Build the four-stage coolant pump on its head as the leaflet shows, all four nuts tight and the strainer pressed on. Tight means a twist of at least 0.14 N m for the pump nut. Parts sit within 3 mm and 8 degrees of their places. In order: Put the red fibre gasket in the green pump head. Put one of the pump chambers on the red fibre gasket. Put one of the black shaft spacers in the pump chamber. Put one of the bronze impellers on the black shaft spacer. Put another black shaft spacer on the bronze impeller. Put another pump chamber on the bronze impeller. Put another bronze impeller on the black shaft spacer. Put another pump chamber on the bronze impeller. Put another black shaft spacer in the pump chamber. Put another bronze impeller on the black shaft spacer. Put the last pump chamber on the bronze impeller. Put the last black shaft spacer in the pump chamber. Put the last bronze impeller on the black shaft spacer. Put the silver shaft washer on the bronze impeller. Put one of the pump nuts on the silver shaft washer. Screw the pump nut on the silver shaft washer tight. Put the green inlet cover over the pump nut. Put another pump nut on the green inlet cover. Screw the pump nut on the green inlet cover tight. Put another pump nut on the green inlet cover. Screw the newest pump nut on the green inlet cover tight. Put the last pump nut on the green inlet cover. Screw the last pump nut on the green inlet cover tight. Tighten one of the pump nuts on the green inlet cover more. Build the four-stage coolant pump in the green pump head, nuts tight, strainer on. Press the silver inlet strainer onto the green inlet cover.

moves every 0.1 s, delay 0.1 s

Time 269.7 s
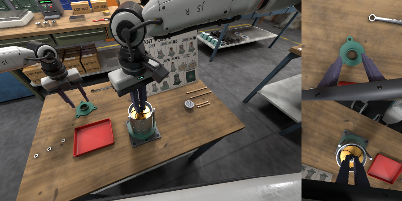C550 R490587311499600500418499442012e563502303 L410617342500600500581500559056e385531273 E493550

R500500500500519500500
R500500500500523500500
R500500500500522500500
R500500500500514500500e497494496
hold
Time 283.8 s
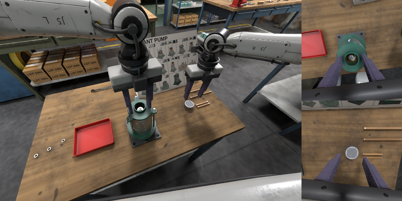C550 R552609345501600500598499521064e607530295 L490586311500600500594500535056e419509289 E493550

L491482498500498500500
L482486497500496500495
L472494496500495500500
L466501495500493500489
L463503495499492500500e469500484
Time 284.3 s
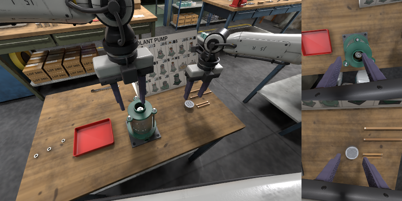C550 R552609345500600500598500521064e607530295 L483580310500600501592500539051e412507285 E493550

L463503495499492500497
L464504494500492501500
L464504494500492501497
L463503495500492501500
L463503495499492500500
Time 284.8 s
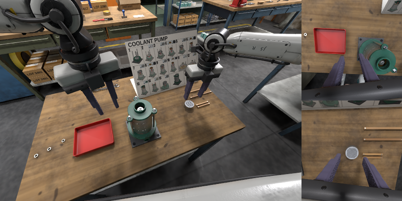C550 R552609345500600500598500521064e607530295 L460582307500600501584500555042e391509273 E493550

L464506494499492500500e475506477
L465511493500493501496
L468515493500493501500
L470519494500492500500
L470521495500493500500
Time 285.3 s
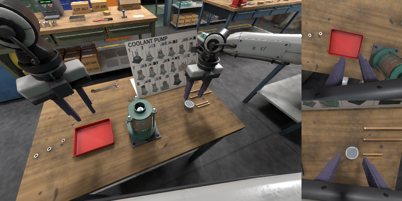C550 R552609345500600500598500521064e607530295 L441587303500600501575500566038e378516260 E493550

L469522495500493501496
L469522496500493501500
L469521496500493500500
L469520496500492500500e488510478
L469520496500492501497
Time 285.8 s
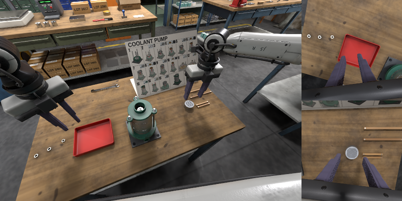C550 R552609345500600500598500521064e607530295 L426598301500600501566499575034e370523250 E493550

L470520495500493501507
L470521494500493500500
L471521495500493500500
L472522496500493501496
L480523498500495501500
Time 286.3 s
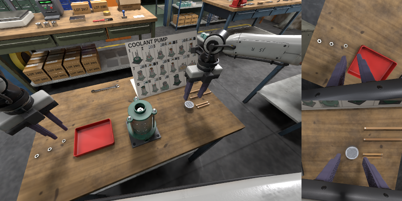C550 R552610345500600500598499521064e607530295 L407612298500600500554500584031e365531237 E493550

L488524499500497500495
L495521500
L498516500
L500508499
L500502500
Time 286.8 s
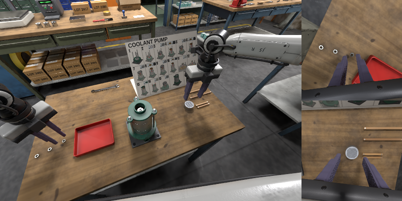C550 R552610345501600500598499521064e607530295 L403623297500600500550500587026e365534236 E493550

L500500500
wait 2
L500502500
L500504500500500500503
L500507500
L500508500500500500497
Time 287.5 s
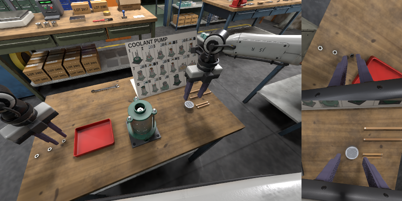C550 R552610345501600500598499521064e607530295 L403624297500600500550500587026e365534237 E493550

L500509501
L500509501500500500496
L500508500500500500506
L500507501
L500505501
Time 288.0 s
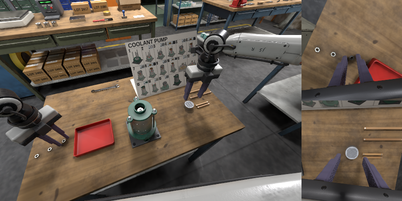C550 R552610345501600500598499521064e607530295 L403629298500600500550500587024e365535238 E493550

L500503500
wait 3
L500500500
hold
hold
L500500500500500500488
hold
hold
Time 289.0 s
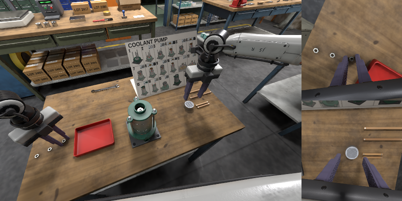C550 R552610345501600500598499521064e607530295 L403630298500600500550500587022e365535239 E493550

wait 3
L500500500500500500497
L500500500500500500497
L500500500500500500497
L500500500500500500497
L500500500500500500497
L500496500500500500497
L500488500500500500497
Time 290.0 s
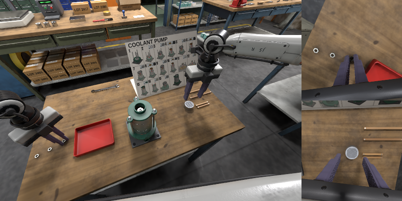C550 R552610345501600500598499521064e607530295 L403630298500600500550500587012e365535238 E493550

L501477500500500500497
L503468499500500500497
L508465500500499500497e500490497
L516468501500498500497
L524472501499496500500
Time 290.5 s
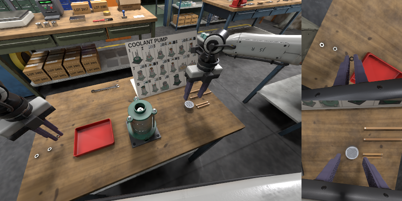C550 R552609345501600500598499521064e607530295 L406613298500600501549499587012e365531237 E493550

L530474501499495500500
L533476501500494500500
L534478502500494500500e510484522
Re499497500 L534478502500495500500
L534476501500495500500
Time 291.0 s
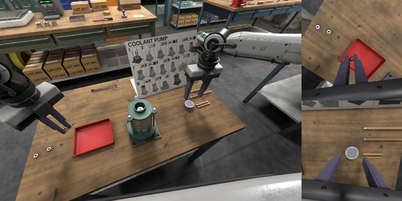C550 R552608345501600500598499521064e607529295 L424598298499600501539500592012e370522248 E493550

L533475501500495499500
L533476502500494499500
L533477503499494499500
L533478503500495499500
L534480502500495500500
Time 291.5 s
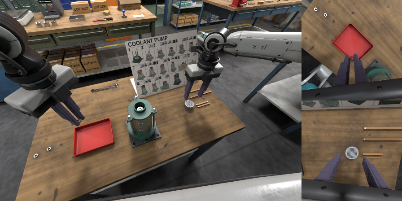C550 R552608345501600500598499521064e607528295 L441587299499600500530500595012e377514258 E493550

L535484501500495500500
L537490502500495499500e525484522
L539496503500496499500
L540499504500496499500
L539502503500496499500
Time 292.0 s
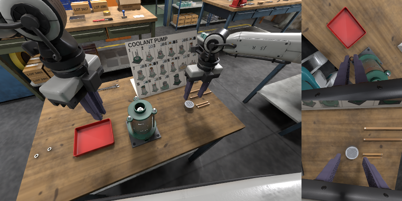C550 R552609345501600500598499521064e607529295 L464581301499600500520501598012e395506274 E493550

L537503502501496499500
L534502501501497500500e529493515
L529501501500497500500
L521500501
L513500500500499499500
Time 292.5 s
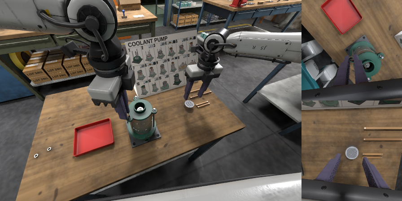C550 R552609345501600500598499521064e607529295 L480582301499600500514500599012e408503282 E493550

L505500500
hold
hold
hold
L500500500500481500500
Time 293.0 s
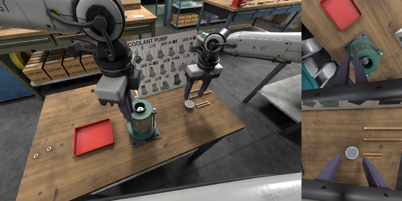C550 R552609345501600500598499521064e607529295 L482582301499600500514500599012e410503283 E493550

L499500500500461500500e503489495
L500500500501455500500
L500501499501455500500
L500501500500455500500
L500500500500455500500e506486494
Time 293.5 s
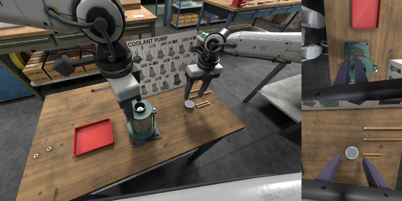C550 R552609345501600500598499521064e607529295 L482582301499600500445499583012e412498281 E493550

L500500500500455500500
L500500500500455500500
L500501500500454500500
L500501500500454500500e508485491
L500500500501455500500
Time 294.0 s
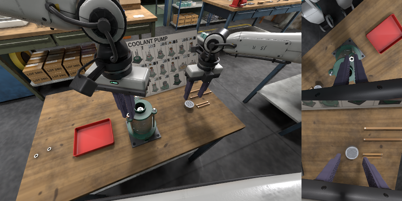C550 R552609345501600500598499521064e607529295 L482583301500600499401500511012e415491277 E493550

L500500500501455500500
L500500500500455500500
L500500500500455500500
L500501500500455500500
L500501500500458500500e514485490
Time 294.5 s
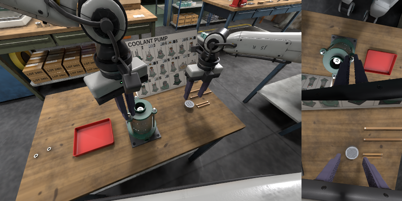C550 R552608345501600500598499521064e607529295 L482583301500600500434500425012e421482271 E493550

L500500500500474500500
L500500500500491500500
L500500500
hold
hold
L500500500
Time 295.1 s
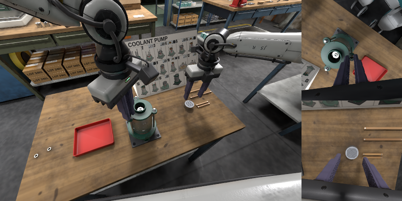C550 R552609345501600500598499521064e607529295 L483583301500600500453500412012e424479270 E493550

L499501501
hold
L500502500
L500503499
L500503499
L500502500
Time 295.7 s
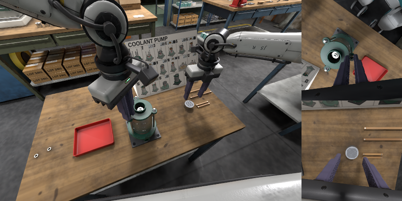C550 R552609345501600500598499521064e607529295 L482584301500600500453500412012e424480270 E493550

hold
hold
hold
L500501500500505500500
L500501500500512500500
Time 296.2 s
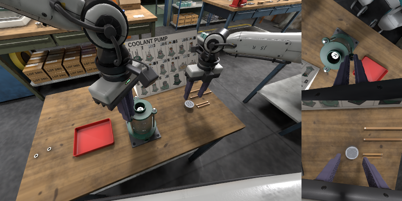C550 R552609345501600500598499521064e607529295 L482584301500600500452500412012e424480270 E493550

L500501500500521500500
L501500500500530500500
L500500500500539500500
L500500500500545500500
L500501500500548500500
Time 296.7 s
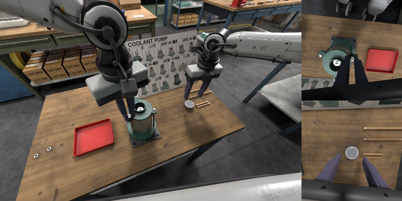C550 R552609345501600500598499521064e607529295 L482585301500600500409500459012e419486275 E493550

L500500500499549500500
L500500500499549500500
L500500500499548499500e492513507
L500500500500548499500
L500500500500549500500
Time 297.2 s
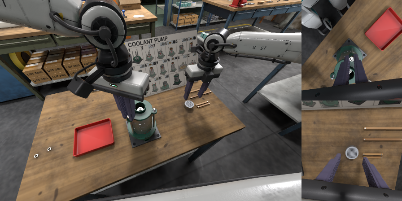C550 R552609345500600500598499521064e607529295 L482585301500600499409500541012e415493278 E493550

L500501500500549500500
L500501500500549500500
L500500500500549500500e496511504
L500500500500549500500
L500500500500548500500
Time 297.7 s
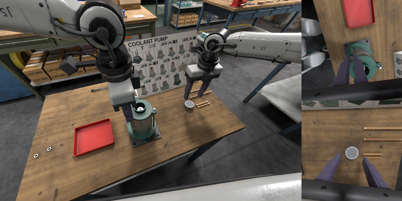C550 R552609345501600500598499521064e607528295 L482585301500600500480500598012e411500282 E493550

L500501500500548500500
L500501500500549500500e498510504
L500500500500549500500
L500500500500549500500
L500501500500549501500
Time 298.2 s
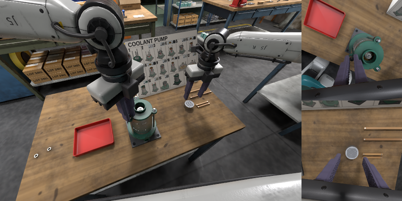C550 R552609345500600500598499521064e607529295 L482585302500600500573500568012e409509285 E493550

L500501500500549501500e500508503
L500500500500549500500
L500500500499549500500
L500500500499549500500
L500500500500549500500e500506502
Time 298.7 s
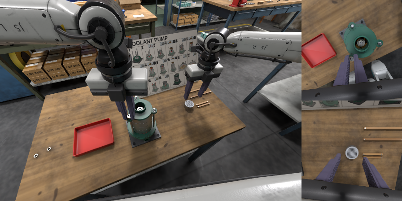C550 R552608345501600500598499521064e607528295 L482585302500600500599500490012e409513286 E493550

L500499500500549500500
L500499500500549500500
L500499500500546500515
L500499500500528500510
L500499500500509500500
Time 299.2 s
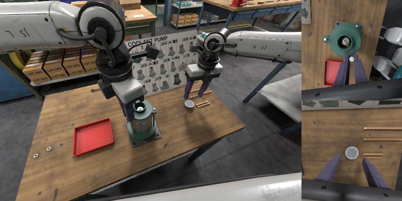C550 R552608345501600500598499521064e607528295 L482585302500600500554500416012e408518288 E493550

hold
L499500500500496500500
L500500500500477500500e500493498
L500500500500458500500
L500500500500449500500
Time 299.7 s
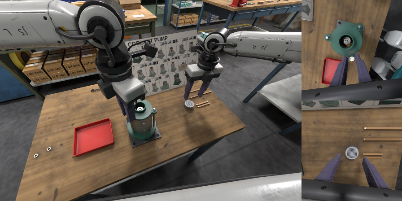C550 R552608345501600500598499521064e607528295 L482585302500600500572500430022e408517287 E493550

L500500500500448500500
L500500500500448500500e501489497
L500500500500447500500
L500500500500447500500
L500500500500448500500e501488496
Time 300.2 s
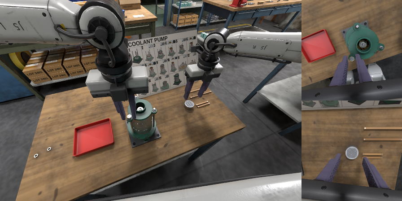C550 R552608345501600500598499521064e607528295 L482585302500600500597500523022e409512286 E493550

L500500500500448500500
L501500500501447500500
L500500500500447500500
L500500500500448500500e502487495
L500500500500448500500
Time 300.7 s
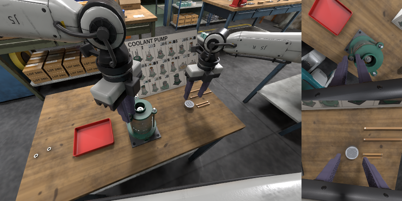C550 R552609345501600500598499521064e607529295 L482585302499600500533500595022e410506284 E493550

L500500499500448500500
L500500500501448500500
L500500500501447500500e504484493
L500500500500447500500
L500500500500448500500
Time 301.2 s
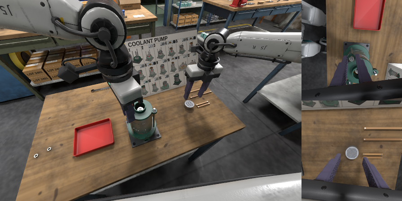C550 R552609345501600500598499521064e607529295 L482585301499600500437500578022e412499281 E493550

L500500500500448500500e506485492
L500500500501448500500
L500500500501448500500
L500500500500447500500
L500500500500447500500e511483491
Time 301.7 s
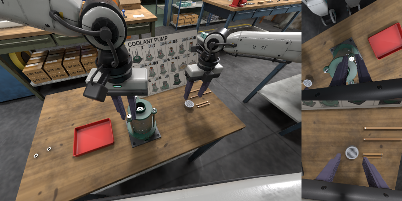C550 R552608345501600500598499521064e607528295 L482585301500600500402499479022e417489276 E493550

L500499500500448500500
L500499500500448500500
L500500500500451500500
L500500500500470500500
hold
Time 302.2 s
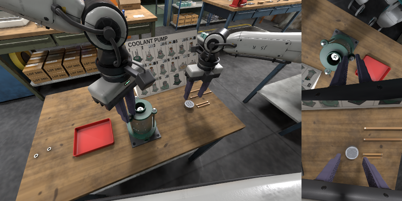C550 R552609345501600500598499521064e607529295 L482585302500600500450500413022e422482272 E493550

L500500500500499500500
hold
L500500500500501500497
L500501500
L500502500500500500507
hold
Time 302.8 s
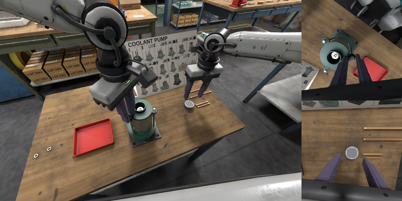C550 R552609345501600500598499521064e607529295 L482585302500600499453500412022e423481272 E493550

hold
L500500500500500500490
hold
hold
hold
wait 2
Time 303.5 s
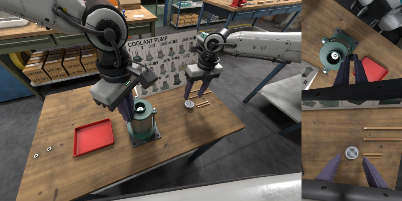C550 R552609345501600500598499521064e607529295 L482586302500600499453500412013e423482272 E493550

L500500500500504500497
L500500500500522500497
L500500500500542500497
L500500500500551500506e488513509
L500500500500552500500
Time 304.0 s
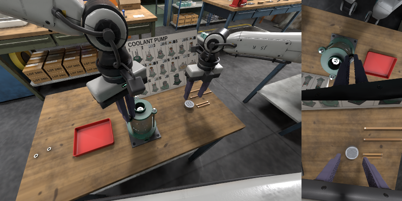C550 R552609345501600500598499521064e607529295 L482586301500600500420500440013e420485274 E493550

L500499500500552500500
L500499500500552500500
L499500500500552500500
L499500500499553500500e491515506
L499499500499553500500
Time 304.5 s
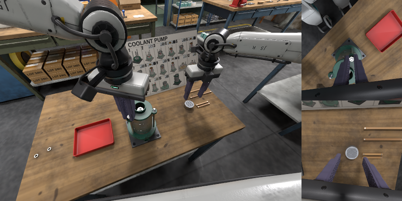C550 R552609345500600500598499521064e607529295 L482586301499600500406499535012e415493279 E493550

L499499500500552500500
L499499500500552500500
L499500500500552500500e495512505
L499499500500552500500
L499499500500553500500
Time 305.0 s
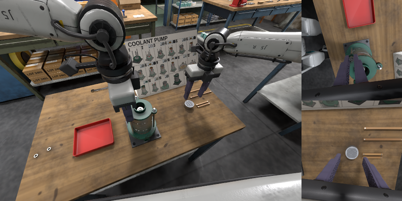C550 R552608345500600500598500521064e607528295 L482586301500600500489500599012e410503283 E493550

L499499500500553500500
L500499500500552501500e499509504
L500500500500552501500
L500500500500552500500
L499500500499552500500e498509503
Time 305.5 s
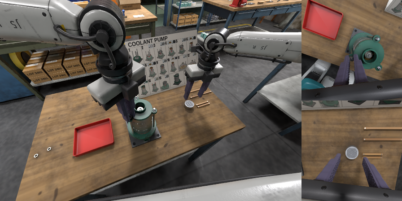C550 R552608345500600500598499521064e607529295 L482586302500600501572500570012e409508285 E493550

L499500500500553500500
L499500500500553501500
L499500500500552501500
L499500500500552500500e500508502
L499500500500553500500
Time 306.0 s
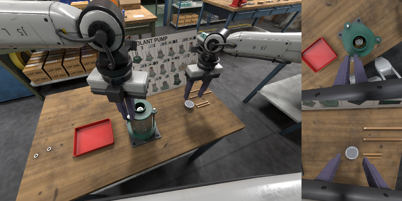C550 R552609345501600500598499521064e607529295 L482586302500600500594500467012e408515287 E493550

L499500500500553500500
L499500500500549501514
L499500500500530501510
hold
L499500500500501500500
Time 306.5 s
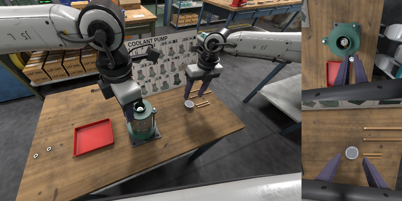C550 R552608345501600500598499521064e607528295 L482586302500600500553500415026e408519288 E493550

L501500500500496500500
L501500500500477500500e501492499
L501500500500458500500
L500499499500449500500
L500500499500448500500
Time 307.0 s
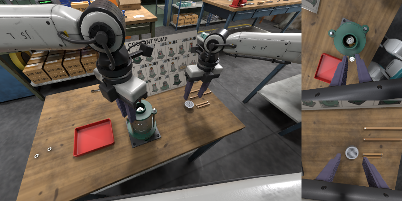C550 R552609345501600500598499521064e607529295 L482586302500600500589500454022e408516287 E493550

L500500500500448500500e501489496
L500500500500447500500
L500499500500447500500
L501500501500448500500
L500500500500448500500e502488496
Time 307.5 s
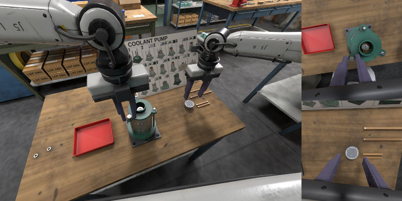C550 R552608345501600500598499521064e607528295 L482585302499600500591500542022e409511286 E493550

L500500500500447500500
L500500500501447500500
L500500500501448500500e502487496
L500500499500448499500
L501500499500448499500
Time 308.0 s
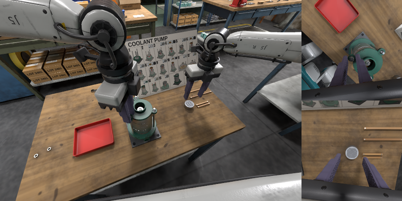C550 R552609345501600500598499521064e607529295 L482586301499600500503500600022e410504283 E493550

L500500500500448500500e505486494
L500499500500447500500
L501499500500447500500
L500500500500448500500
L499500501500448500500e507484493
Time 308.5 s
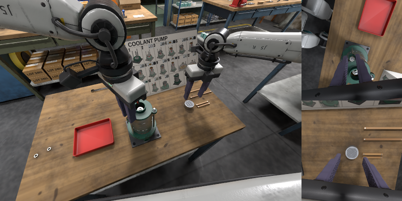C550 R552608345501600500598499521064e607529295 L482585301499600500417500556022e413497280 E493550

L500500500500448500500
L500500500501448500500
L500500500501447500500
L500499500500447500500
L500500500500448500500e513483490
